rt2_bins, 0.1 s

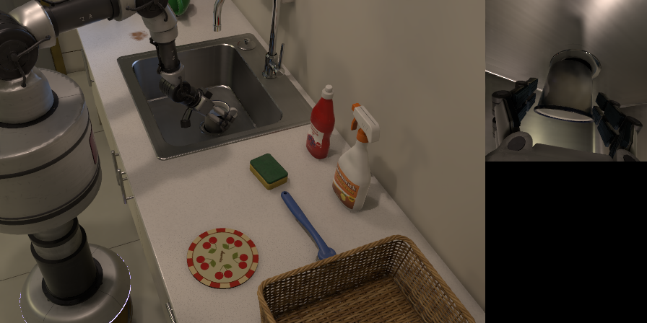R 594 203 790, 62 23 -75, -34 94 0, 107. Camera 128 -1029 1879, 30 64 -71, 92 -38 4

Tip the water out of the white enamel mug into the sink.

0 128 128 125 129 127 128 30
